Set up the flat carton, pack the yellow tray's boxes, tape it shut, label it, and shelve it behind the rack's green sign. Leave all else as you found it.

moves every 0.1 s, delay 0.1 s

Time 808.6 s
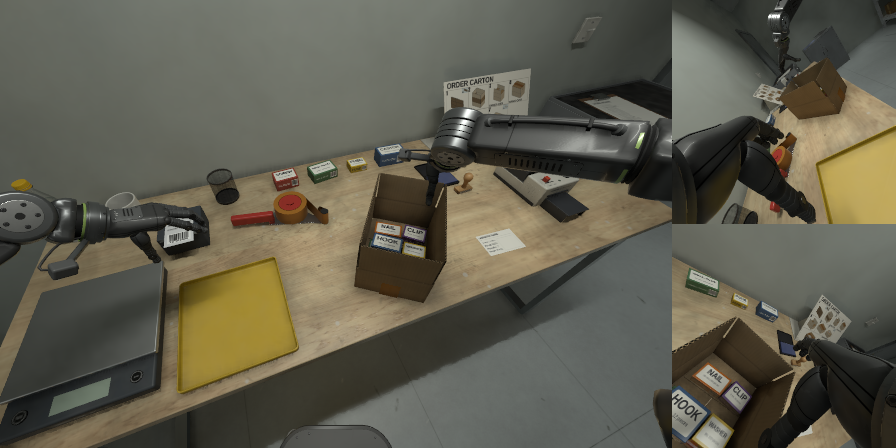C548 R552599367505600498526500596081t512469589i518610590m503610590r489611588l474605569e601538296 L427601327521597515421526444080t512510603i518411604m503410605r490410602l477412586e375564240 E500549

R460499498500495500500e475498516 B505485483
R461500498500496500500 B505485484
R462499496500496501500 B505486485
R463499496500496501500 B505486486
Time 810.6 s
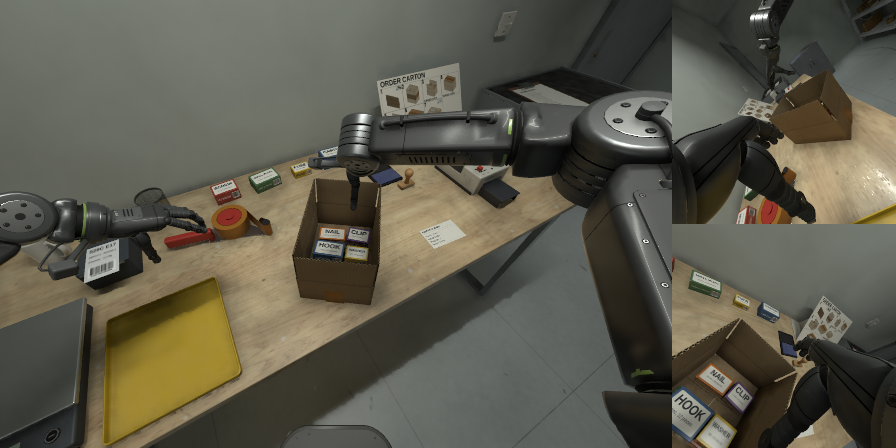C548 R513599365505600499513500599081t512469589i518610590m503610590r489611588l474605569e576538308 L427601327521597515421526444080t512510603i518411604m503410605r490410602l477412586e374564239 E500549

hold
hold
hold
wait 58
R501503509499500500500e492500502
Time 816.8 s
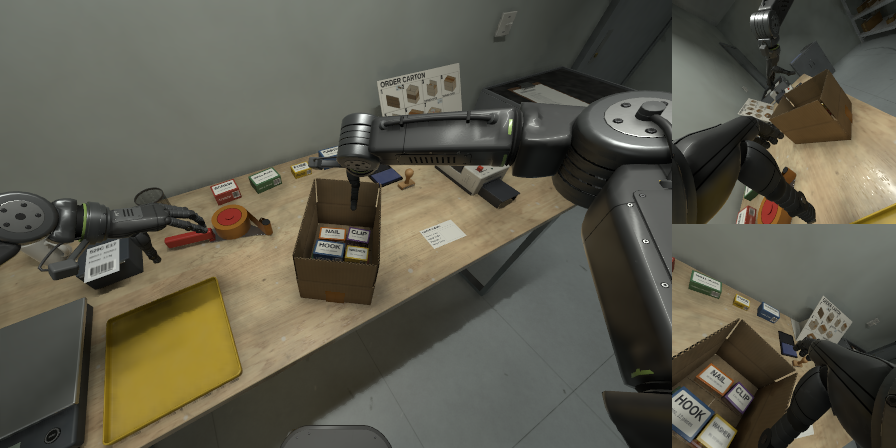C548 R513599365505600499513500599081t512469589i518610590m503610590r489611588l474605569e576538308 L427601327521597515421526444080t512510603i518411604m503410605r490410602l477412586e374564239 E500549

R502508521497500500500
R503515534495500501500
R505520540493500501500
R505524538493500501500
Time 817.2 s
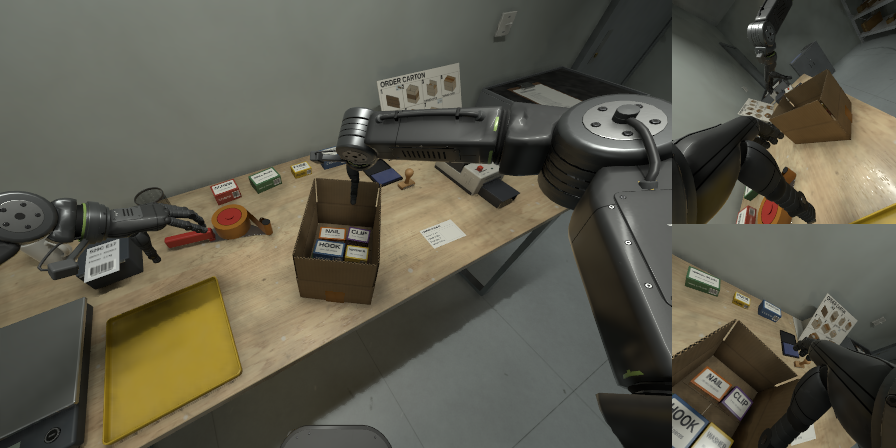C548 R514603374505600493513506599081t512469589i518610590m503610590r489611588l474605569e570541310 L427600327521597515421526444080t513510603i518411604m503410605r490410602l477412586e374564239 E500549

R504525532493500501500
R503527520494500501500e476521504
R502529510496500501500
R502531503497500501500
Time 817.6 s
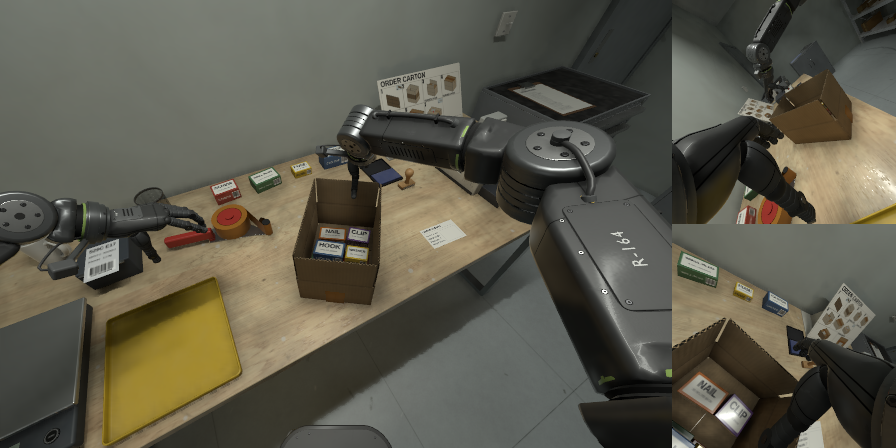C548 R515612382504599485513514598081t512469589i518610590m503610590r489611588l474605569e563548311 L427600327521597515421526444080t513510603i518411604m503410605r490410602l477412586e374564239 E500549

R502532499498500501500
R501522495498501501500
R500511490497500501500
R499498479497500500500
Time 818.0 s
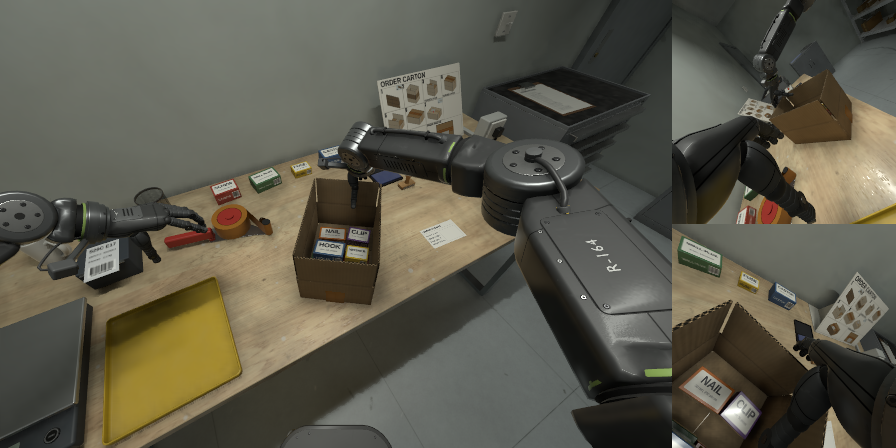C548 R515620381503598482513517598081t512469589i518610590m503610590r489611588l474605569e561553312 L427600327521597515421526444080t512510603i518411604m503410605r490410602l477412586e374564239 E500549

R498492469497500500500
R496492465497500500500e515483498 Le500499501
R496496465496500501500
R496502466496500501500
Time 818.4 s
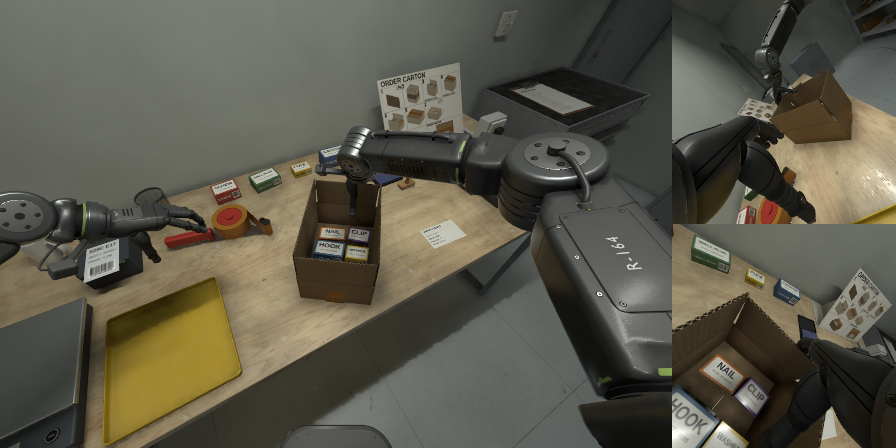C548 R513618371503598479513520597081t512469589i518611589m503611590r489611588l474605569e566549311 L427600327521597515421526444080t513510603i518411604m503410605r490410602l477412586e374564239 E500549

R497507467496501501500m501500501
R497513468
R498519470498500500500m501498502e505504499
R498525474i500497503
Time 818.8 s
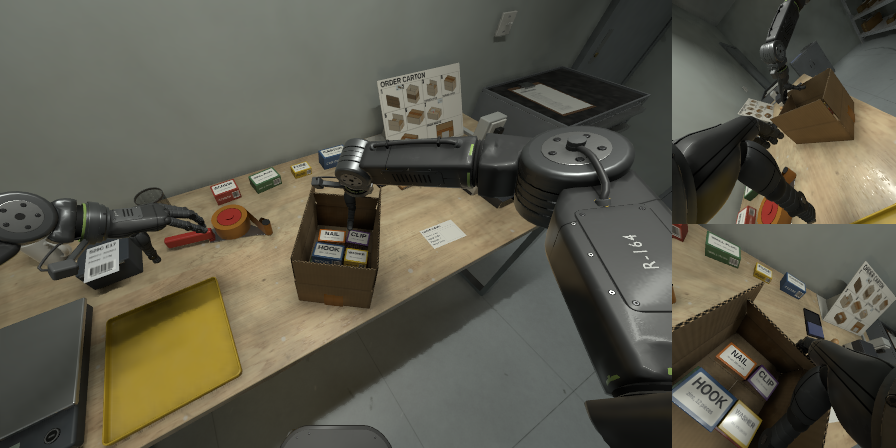C548 R512621362502597477513523597081t512469589i518612588m503613589r489612587l474605569e570549311 L427601327521597515421526444080t512510603i518411604m503410605r490410602l477412586e374564239 E500549

R498530478m501496503
R499532483i500496503
R500532487498500500500m501496503
R500531492497500500500m500497502
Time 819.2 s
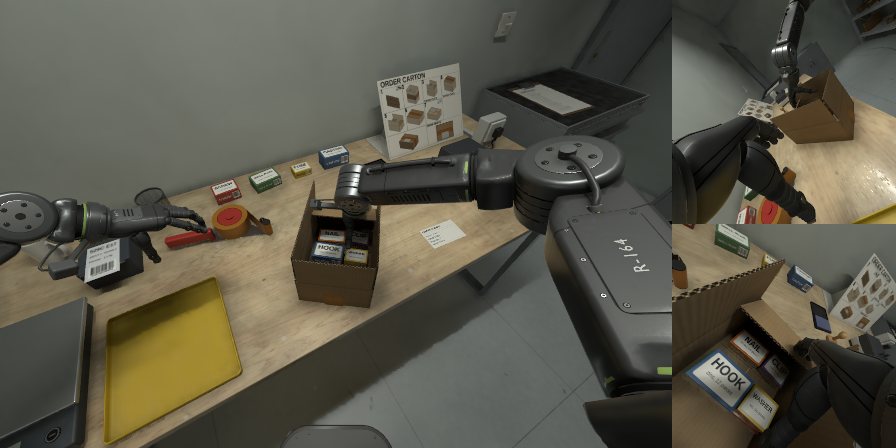C548 R511631356502597477513523596081t512469589i518609590m504611591r489611588l474605569e570553311 L427601327521597515421526444080t512510603i518411604m503410605r490410602l477412586e374564239 E500549

R500528496497500501500
R500525498497500501500i500501500
R501521500497500501500i500502499
R502517501
